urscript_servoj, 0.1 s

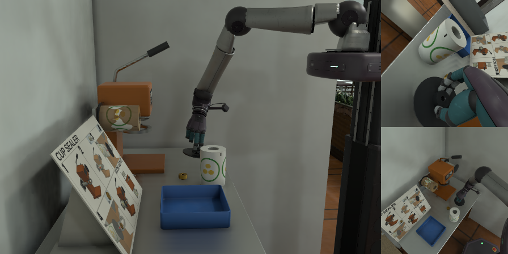R joints 29 90 -27 63 -102 -68 14, 492 -269 83, 17 -5 -98, 29 96 0, 26, tips 15 25 124, 25 66 125, 6 66 125, -10 43 56, -22 42 51. Torso joints 912. Base. Camera 836 1015 476, -23 -95 -22, -97 24 0
servoj([0.5113, 1.5694, -0.4649, 1.0941, -1.7797, -1.1837, 0.2368])
rq_move(186)
set_thumb([0.015, 0.025, 0.124])
set_index([0.025, 0.066, 0.125])
set_middle([0.006, 0.066, 0.125])
set_ring([-0.010, 0.043, 0.056])
set_little([-0.022, 0.042, 0.051])
set_torso([0.912])
set_base([0.000, 0.000, 0.0000])

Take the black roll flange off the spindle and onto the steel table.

servoj([0.5380, 1.7291, -0.5164, 0.8518, -1.8530, -1.2547, 0.4833])
rq_move(227)
set_thumb([0.017, 0.049, 0.117])
set_index([0.023, 0.055, 0.122])
set_middle([0.006, 0.055, 0.120])
set_ring([-0.011, 0.042, 0.056])
set_little([-0.021, 0.042, 0.052])
set_base([0.000, 0.000, -0.0003])
